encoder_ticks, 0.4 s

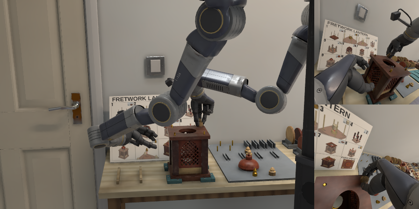R joints -53 33 25 71 -51 -100 85, 486 -44 187, -1 -1 -100, 45 -89 0, 19, tips 15 28 124, 24 62 125, 7 63 125, -10 43 56, -22 42 51. L joints 22 38 8 24 65 -93 -60, 502 166 144, -35 -80 -49, -84 51 -22, 51, tips 15 -14 125, 24 -80 126, 6 -80 126, -10 -40 66, -21 -39 59. Torso joints 771. Base. Camera -661 887 581, 82 -53 -21, -54 -84 -3
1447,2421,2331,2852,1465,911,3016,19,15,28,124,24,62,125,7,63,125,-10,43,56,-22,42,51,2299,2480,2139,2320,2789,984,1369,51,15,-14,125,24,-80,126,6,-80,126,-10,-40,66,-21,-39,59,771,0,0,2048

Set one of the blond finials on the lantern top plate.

1458,2271,2308,3053,1625,1100,2633,30,14,22,124,25,69,125,7,70,126,-11,42,58,-22,41,53,2299,2482,2139,2316,2789,985,1367,51,15,-14,125,24,-80,126,6,-80,126,-10,-40,66,-21,-39,59,771,0,0,2048
